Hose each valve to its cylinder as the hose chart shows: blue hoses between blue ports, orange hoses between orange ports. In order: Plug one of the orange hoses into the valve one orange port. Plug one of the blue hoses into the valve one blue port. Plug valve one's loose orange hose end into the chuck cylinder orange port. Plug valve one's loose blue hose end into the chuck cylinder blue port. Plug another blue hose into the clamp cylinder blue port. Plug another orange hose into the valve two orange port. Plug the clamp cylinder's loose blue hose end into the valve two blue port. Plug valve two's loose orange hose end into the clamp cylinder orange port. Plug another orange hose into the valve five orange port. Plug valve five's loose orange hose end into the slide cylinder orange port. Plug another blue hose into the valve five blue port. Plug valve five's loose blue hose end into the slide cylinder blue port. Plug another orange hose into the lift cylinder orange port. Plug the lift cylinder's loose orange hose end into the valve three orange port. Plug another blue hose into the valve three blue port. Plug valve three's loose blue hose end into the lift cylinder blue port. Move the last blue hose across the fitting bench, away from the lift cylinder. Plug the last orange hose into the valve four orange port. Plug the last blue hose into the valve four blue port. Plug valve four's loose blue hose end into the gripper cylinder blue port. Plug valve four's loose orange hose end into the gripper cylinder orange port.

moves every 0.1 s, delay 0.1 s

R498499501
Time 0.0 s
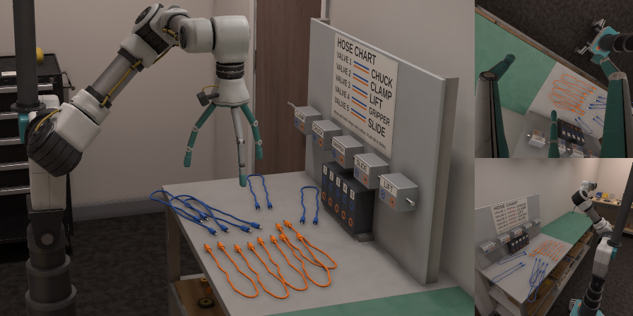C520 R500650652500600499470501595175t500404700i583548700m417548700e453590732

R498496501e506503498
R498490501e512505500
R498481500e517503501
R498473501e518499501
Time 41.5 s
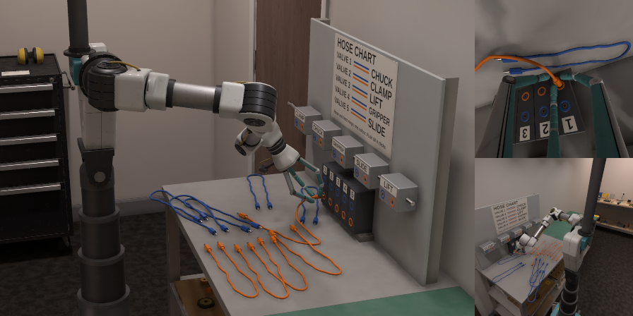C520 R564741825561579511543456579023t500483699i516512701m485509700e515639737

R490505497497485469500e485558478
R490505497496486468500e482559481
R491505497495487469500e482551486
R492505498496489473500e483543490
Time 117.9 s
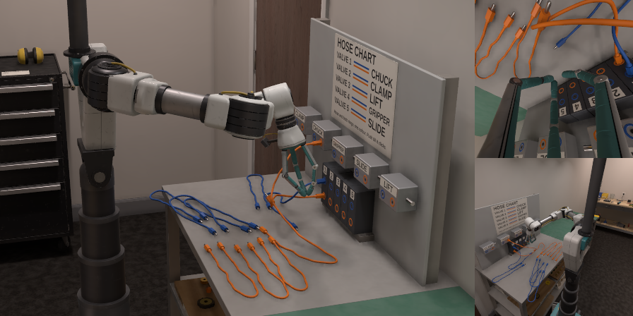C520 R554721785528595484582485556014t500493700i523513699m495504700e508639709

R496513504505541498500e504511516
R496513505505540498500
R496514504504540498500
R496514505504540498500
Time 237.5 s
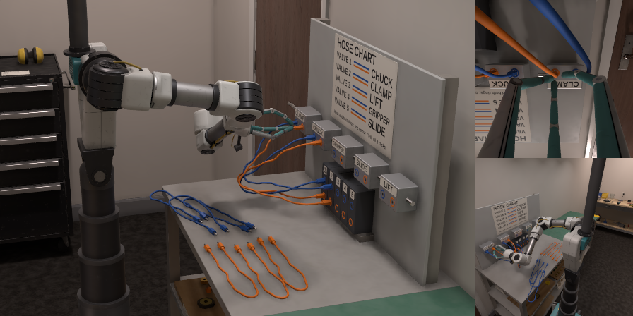C520 R546698874595513529481451585013t500493700i521513700m494504700e507649778

R484482464497498520500e518474452
R483488451495497528500m500499500e519472435
R483494440494496534500e517469418
R484499435494494536500e510472409
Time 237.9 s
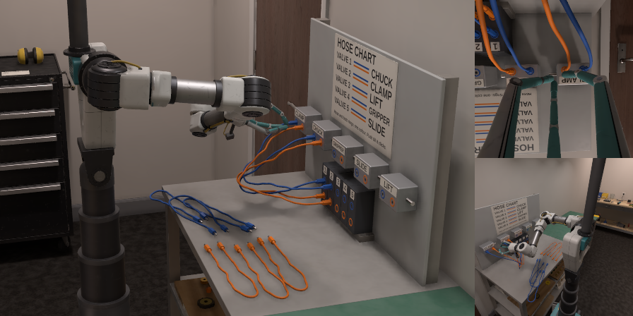C520 R541694861588537530491450586014t500493700i523514700m494504700e513642764

R486503432493491535500e502471402
R488507431491488532500
R490510431490483529500
R492513432489479526500
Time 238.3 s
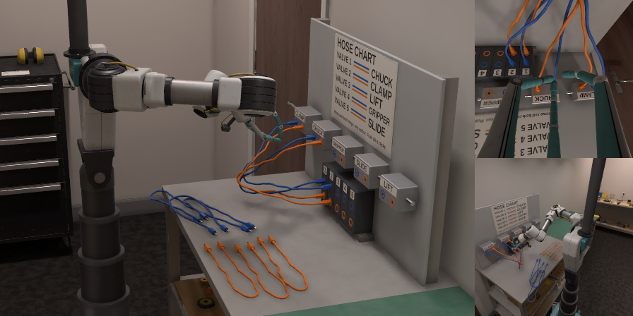C520 R535698838562571533500457590014t500493700i523514700m494504700e514632731

R495517433489475522500e468478414
R497521435489473519500e467479427
R499525436490471515500e467484439
R500528437490470512500e470490451
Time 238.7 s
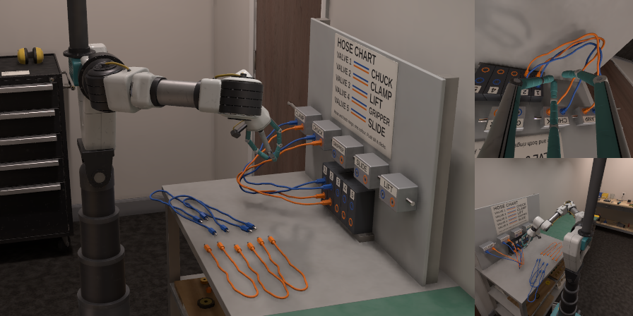C520 R531706814531588537483467593014t500493700i523514700m494504700e505625701

R502530438491470509500e473496459
R503531439492470506500e476501467
R504533439494471505500e479504473
R505535439495472504500
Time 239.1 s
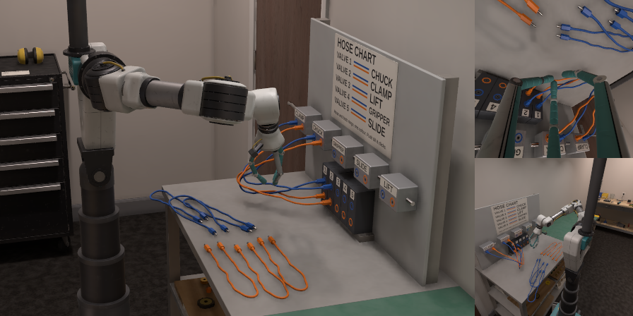C520 R531717792509593535454473585014t500493700i523514700m494504700e495623686

R507536441495475503500
R507538444495478502500
R506537453495483501500
R505535463496487501500
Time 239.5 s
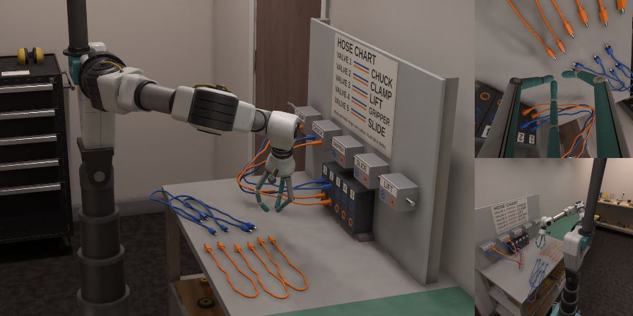C520 R532730772495595531433474569014t500493700i523514700m494504700e489626679

R502528477496492501500
R501521488e505504504
hold
R499504500
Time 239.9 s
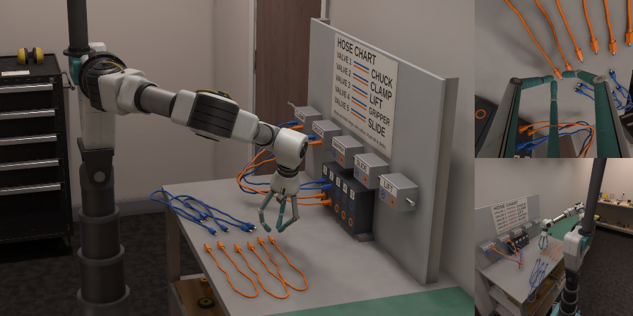C520 R533740763491596527427475564014t500493700i523514700m494504700e489629678

hold
hold
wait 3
R499503500
R500508499499499500500
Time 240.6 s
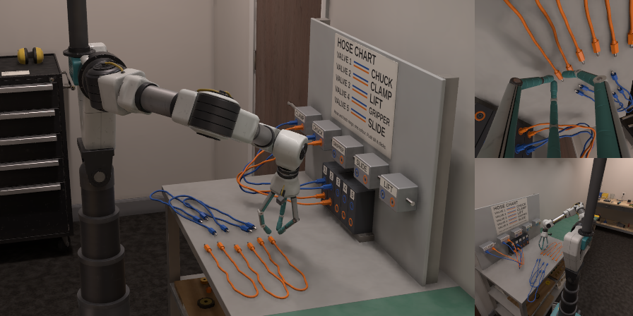C520 R534741763491596526427476564014t500493700i523514700m494504700e489629679

R501516499499498500500
R501521500500497499500
R500521500
R499518500
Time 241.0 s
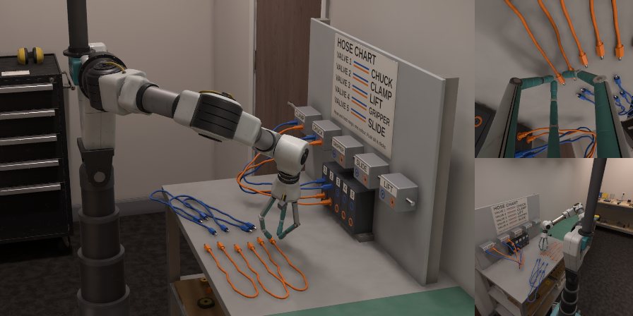C520 R534746763491596526426476563014t500493700i523514700m494504700e491630681

R499513500
R499509500499500500500
R499504501
hold
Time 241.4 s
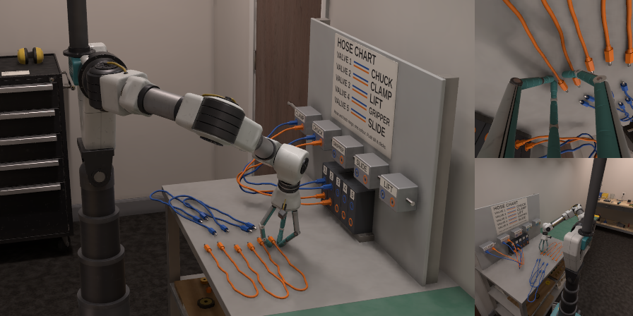C520 R534751762491596526425476562013t500495699i523514700m494504700e492633682

Rt500497502i501499500
Rt500496502
Rt500495503
Rt500496502i491494500m506496497
Rt500503498i485491495m506496496
Rt500506497i485492495
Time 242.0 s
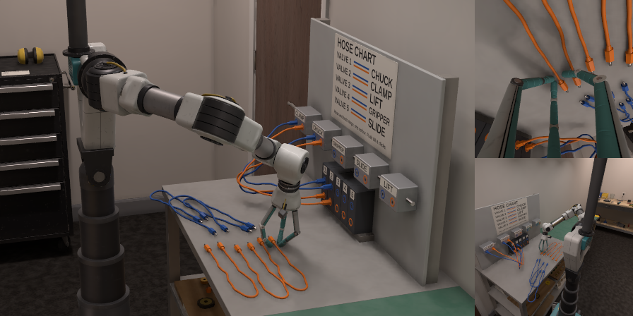C520 R534751762491596525425477562011t500495700i521512700m495504699e492633682

Rt500510495i485492494
Rt500512495i486492495
Rt500513495
Rt500506498i487492495
Rt500503500
